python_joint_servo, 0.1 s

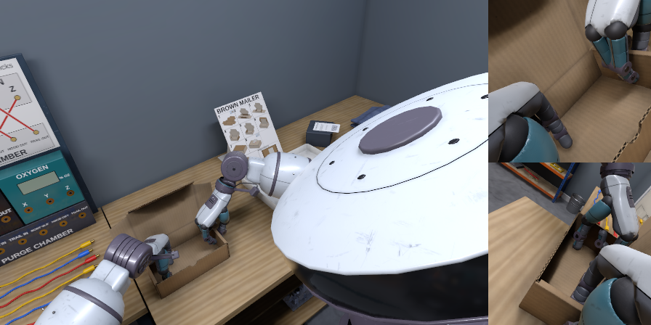R joints 75 37 -52 100 84 -77 -41, 670 -59 36, 0 -2 -100, 0 100 -2, 0, tips 19 46 153, 25 71 152, 9 57 75. L joints 72 49 -58 117 47 -65 37, 670 112 23, -3 -8 -100, -91 42 -1, 21, tips 22 -30 153, 22 -88 155, 9 -54 93. Torso joints 454. Base. Camera 16 202 808, 70 -42 -57, -56 -82 -9
right.servo_j([1.316, 0.640, -0.910, 1.743, 1.460, -1.342, -0.718])
right.gripper.move(0.000)
right.move_thumb(0.019, 0.046, 0.153)
right.move_index(0.025, 0.071, 0.152)
right.move_middle(0.009, 0.057, 0.075)
left.servo_j([1.262, 0.857, -1.019, 2.038, 0.818, -1.131, 0.649])
left.gripper.move(0.021)
left.move_thumb(0.022, -0.030, 0.153)
left.move_index(0.022, -0.088, 0.155)
left.move_middle(0.009, -0.054, 0.093)
torso.move(0.454)
base.move(0.000, 0.000, 0.000)

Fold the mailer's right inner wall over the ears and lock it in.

right.servo_j([1.308, 0.636, -0.909, 1.720, 1.468, -1.337, -0.735])
right.move_thumb(0.023, 0.069, 0.145)
right.move_index(0.027, 0.059, 0.148)
right.move_middle(0.009, 0.056, 0.079)
left.servo_j([1.253, 0.853, -1.025, 2.021, 0.812, -1.116, 0.640])
left.gripper.move(0.036)
left.move_thumb(0.020, -0.013, 0.154)
left.move_index(0.022, -0.084, 0.154)
torso.move(0.452)
